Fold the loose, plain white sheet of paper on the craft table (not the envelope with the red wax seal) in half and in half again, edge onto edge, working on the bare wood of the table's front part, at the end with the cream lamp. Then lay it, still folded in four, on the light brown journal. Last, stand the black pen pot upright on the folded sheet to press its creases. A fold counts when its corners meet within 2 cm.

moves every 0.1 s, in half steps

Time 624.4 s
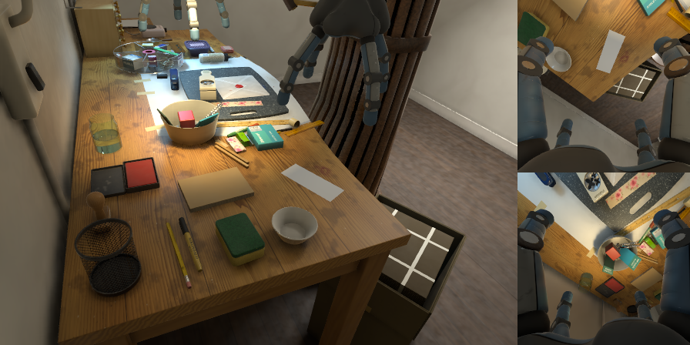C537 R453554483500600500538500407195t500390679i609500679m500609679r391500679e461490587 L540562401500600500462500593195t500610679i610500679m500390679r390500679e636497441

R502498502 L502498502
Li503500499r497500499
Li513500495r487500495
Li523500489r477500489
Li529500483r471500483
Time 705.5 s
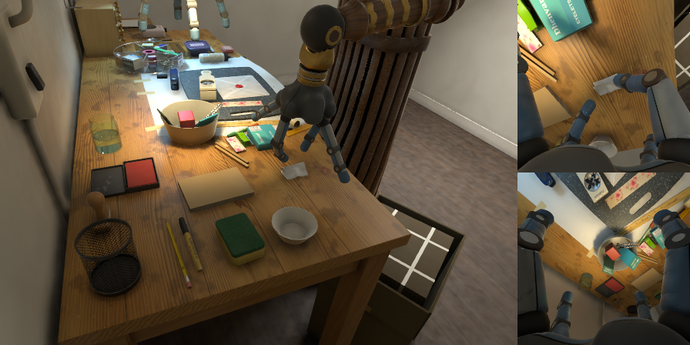C537 R453554483500600500538500407195t500390679i609500679m500609679r391500679e461490587 L527608418494600506573501568051t500535679i646500657m500465679r356500659e621513461

Le476518538
Le474516535
Le474516535
Le474516535
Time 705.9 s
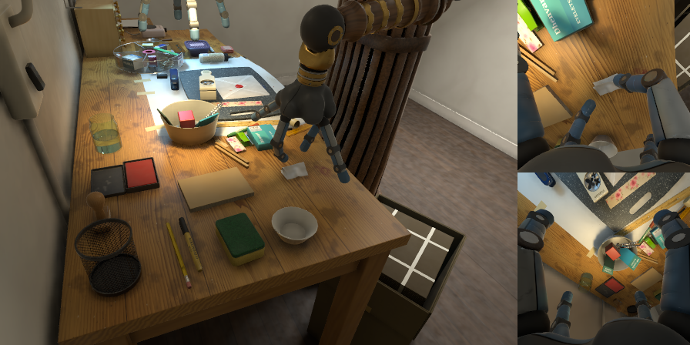C537 R453554483500600500538500407195t500390679i609500679m500609679r391500679e461489587 L527608418494600506573500568051t500535679i646500657m500465679r356500659e617516469

Le473514533
Le473512531
Le473512529
Le474512527
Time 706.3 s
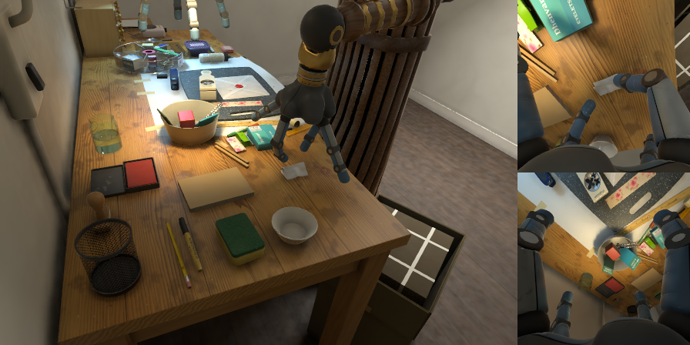C537 R453554483500600500538500407195t500390679i609500679m500609679r391500679e461490587 L527608418494600506573501568051t500535679i646500657m500465679r356500659e612519476

Le474510525
Le473508523
Le475508521
Le475508521
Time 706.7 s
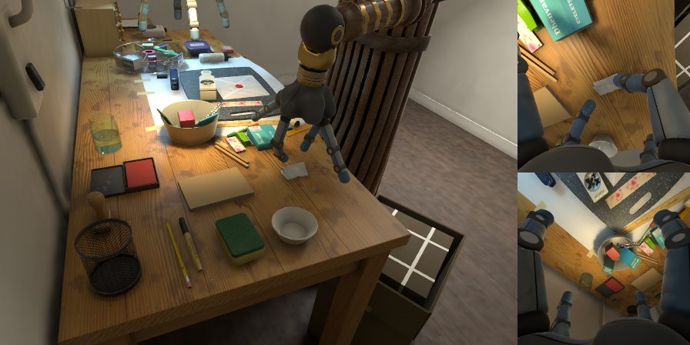C537 R453554483500600500538500407195t500390679i609500679m500609679r391500679e461490587 L526608418494600506573501568051t500535679i646500657m500465679r356500659e608520482

L490494498
L466484487
L441478477
L427486470
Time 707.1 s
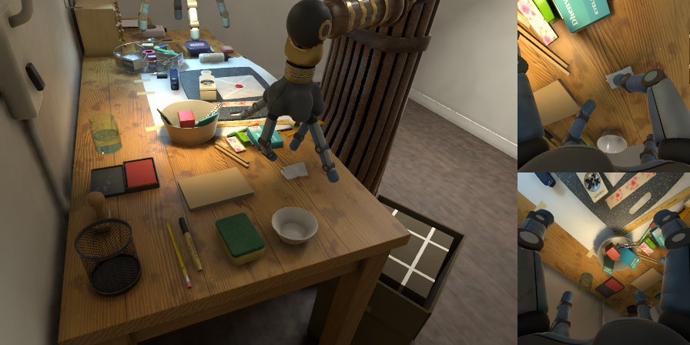C537 R453554483500600500538500407195t500390679i609500679m500609679r391500679e461490587 L517605413494600506573500568051t500535679i646500657m500465679r356500659e598522483

L421494467
L423496467
L423496467
L423498469
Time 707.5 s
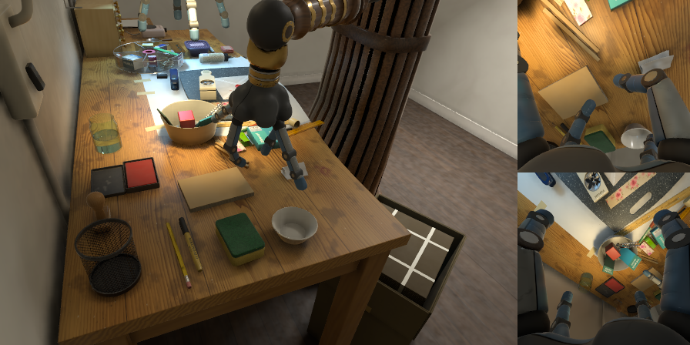C537 R453554483500600500538500407195t500390679i609500679m500609679r391500679e461490587 L500605406494600507573500568051t500535679i646500657m500465679r356500659e571522483

L423500467
L423504467
L427514470
L438532475
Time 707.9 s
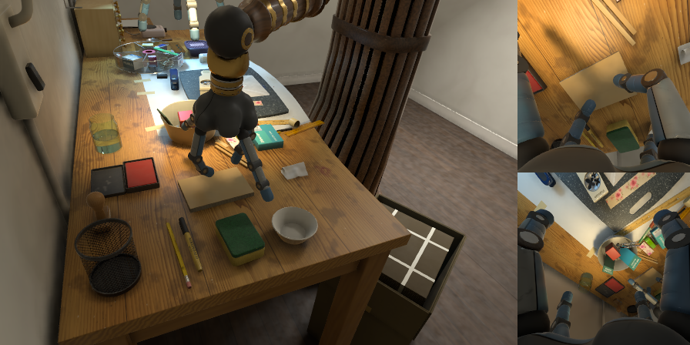C537 R453554483500600500538500407195t500390679i609500679m500609679r391500679e461490587 L483608398494600507573500568051t500535679i646500657m500465679r356500659e548516479

L457542483
L481538494
L498526500
L503512503
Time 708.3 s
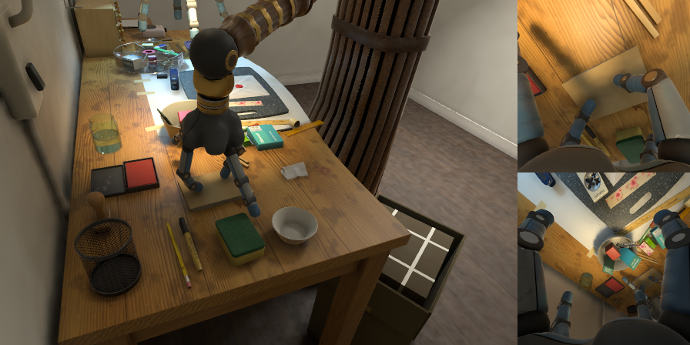C537 R453554483500600500538500407195t500390679i609500679m500609679r391500679e461490587 L479616396494600506573500568051t500535679i646500657m500465679r356500659e540512474

hold
hold
hold
Lt500504500m500496500
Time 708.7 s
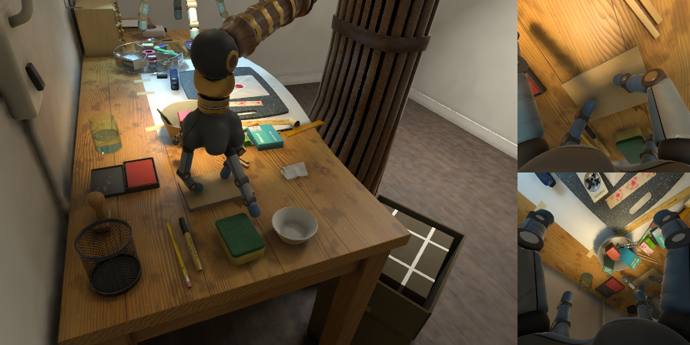C537 R453554483500600500538500407195t500390679i609500679m500609679r391500679e461490587 L479616396494600506573500568051t500535679i646500657m500465679r356500659e540512474

Lt500510500m500491500
Lt500511500
Lt500509499
Lt500505499
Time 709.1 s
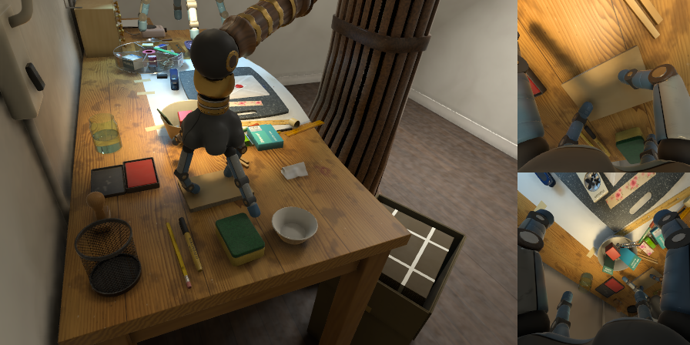C537 R453554483500600500538500407195t500390679i609500679m500609679r391500679e461490587 L479616396494600506573500568070t500547679i646500657m500457679r356500659e540512474

Lt500501500
L502486502t500497501
L502454502
L502428502t500497500
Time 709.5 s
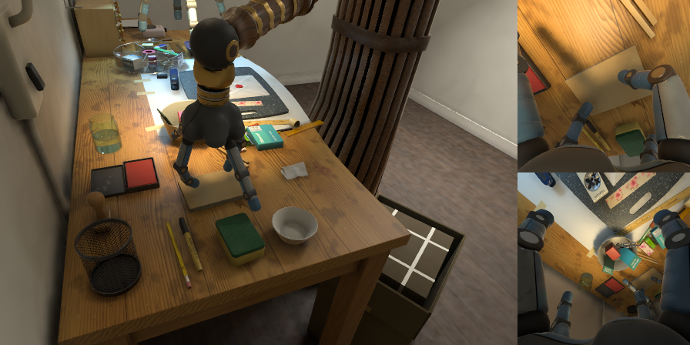C537 R453554483500600500538500407195t500390679i609500679m500609679r391500679e461490587 L479609396494600505573501568069t500545679i646500657m500456679r356500659e541513475

L502418502
L502432502
L502464502
hold
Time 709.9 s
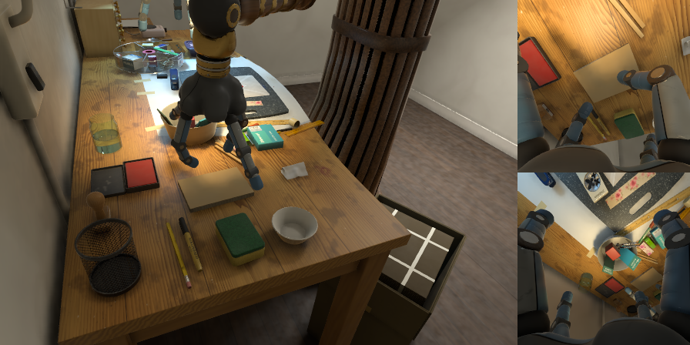C537 R453554483500600500538500407195t500390679i609500679m500609679r391500679e461490587 L479598397494600505573501568068t500544679i646500657m500456679r356500659e543514478

hold
hold
L543498519500510498500
L587500535500520498500
